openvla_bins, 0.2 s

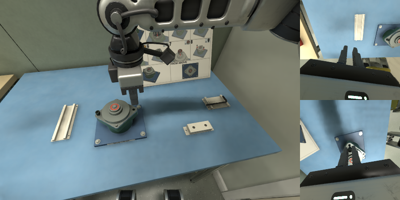R -46 -5 350, 0 67 75, 18 73 -66, 12. L -364 -38 256, 0 66 75, 100 6 -5, 17. Base. Camera 392, 0 -66 -75

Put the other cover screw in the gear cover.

124 135 137 128 128 128 1 128 128 128 128 128 128 39 128 128 128
